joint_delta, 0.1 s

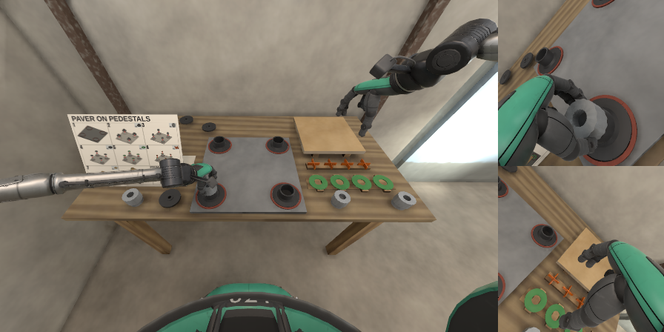R joints -24 119 26 111 94 -43 31, 511 -290 325, 0 0 -100, 98 18 0, 84, tips 15 -3 125, 24 96 126, 6 97 125, -10 40 66, -21 40 59. L joints 78 55 -106 111 33 -45 67, 470 154 66, 0 0 -100, -96 27 0, 50, tips 14 -14 124, 24 -79 125, 6 -78 125, -10 -43 56, -22 -42 51. Torso joints 313. Base. Head 0 45. Camera 105 0 589, 66 0 -75, 0 -100 0

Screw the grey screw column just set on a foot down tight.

R498502501498502501499500t500500500i500500500m500500500r500500499l500500500 L536505455478561593378485t499466491i498518497m501515496r500500500l500500500 B500500500
